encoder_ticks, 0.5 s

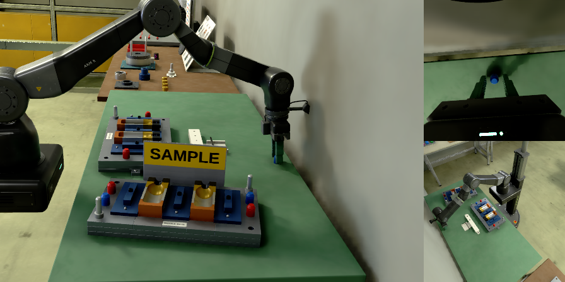R joints -9 69 41 -1 64 10, 795 52 882, 12 0 -99, 0 -100 0, 37. Torso joints 487. Base. Camera 423 -1146 1412, 13 92 -37, 99 -12 6
1941,2828,2512,2035,2774,2160,37,487,0,0,2048

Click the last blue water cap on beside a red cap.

1941,2828,2513,2035,2774,2160,0,487,0,0,2048
